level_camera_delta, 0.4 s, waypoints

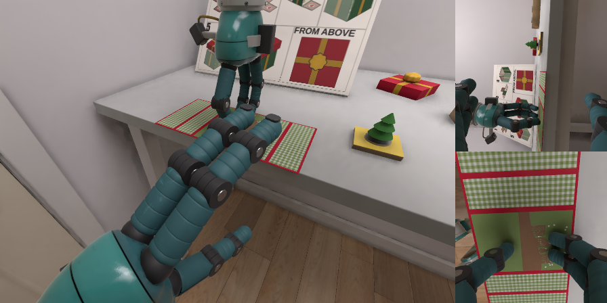R 17 154 299, 0 100 1, 50 -1 87, 41, tips 0 -30 145, 12 29 146, -12 28 146. L 15 141 114, 71 0 71, 0 100 0, 126, tips 0 75 145, 12 -74 147, -12 -74 147. Base. Head 8 38. Camera 171, 0 62 79, 100 0 0

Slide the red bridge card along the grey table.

R500502475499498500501t500499500i500499500m500500500 L500500500500500500500 B500500500 E499500
